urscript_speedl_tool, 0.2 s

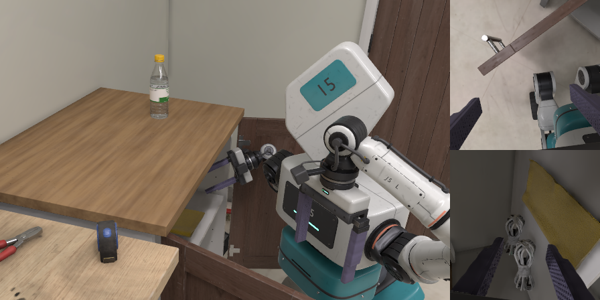R -21 823 1461, -88 37 -29, 41 90 -11, 62. L 231 564 735, 0 100 0, -51 0 86, 128. Camera 1492, 3 43 90, 100 -6 0

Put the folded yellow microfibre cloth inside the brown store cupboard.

speedl(in_tool([-0.030, 0.034, -0.142, 0.13, -0.03, -0.08]), a=5) # right
rq_move(131) # right
speedl(in_tool([0.000, 0.000, 0.000, 0.00, 0.00, 0.00]), a=5) # left
rq_move(0) # left
